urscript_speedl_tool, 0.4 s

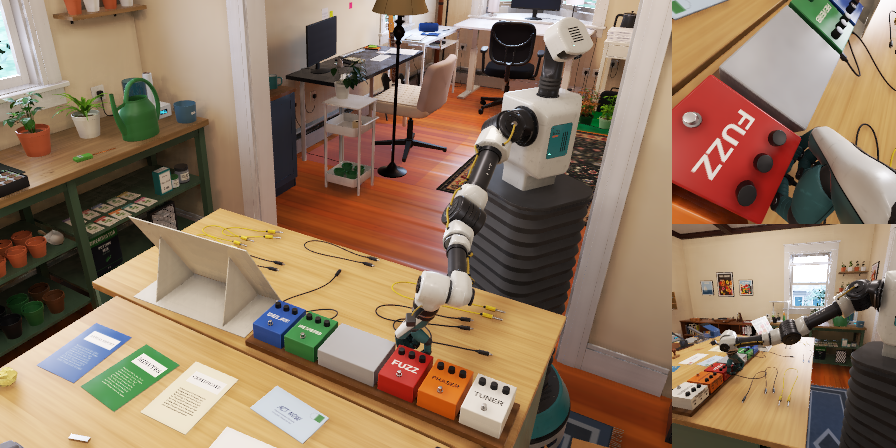R 214 1017 1137, 36 91 -21, -76 42 50, 0, tips 18 35 106, 19 57 108, 7 44 66, -10 42 59, -21 40 54. Base. Camera 1051, 0 48 88, 100 0 0

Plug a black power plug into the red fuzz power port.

speedl(in_tool([-0.005, 0.002, 0.002, 0.00, 0.00, 0.00]), a=5)
rq_move(255)
set_thumb([-0.001, -0.003, 0.002])
set_index([-0.002, 0.003, 0.002])
set_middle([0.000, 0.000, 0.002])
set_ring([0.000, -0.003, 0.004])
set_little([-0.001, -0.003, 0.005])
set_base([0.000, 0.000, 0.000])
